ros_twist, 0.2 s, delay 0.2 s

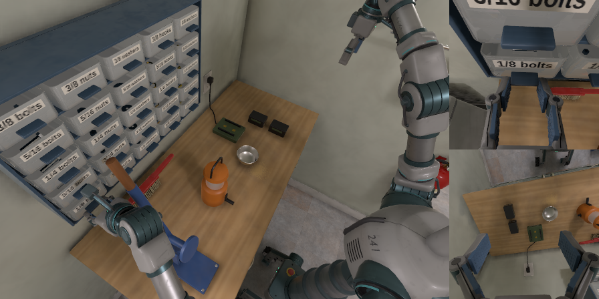R 424 -371 572, 0 0 -100, 0 100 0, 96. L 715 440 346, 81 11 -57, 14 -99 0, 39. Base. Camera 333 475 954, 32 -53 -78, -79 -61 9

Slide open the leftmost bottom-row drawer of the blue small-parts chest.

right_twist: {linear: {x: 0.000, y: 0.000, z: 0.000}, angular: {x: 0.00, y: 0.00, z: 0.00}}
right_gripper: {position: 0.096}
left_twist: {linear: {x: -0.044, y: -0.005, z: 0.000}, angular: {x: 0.00, y: 0.00, z: 0.00}}
left_gripper: {position: 0.030}
cmd_vel: {linear: {x: 0.000, y: 0.000}, angular: {z: 0.00}}
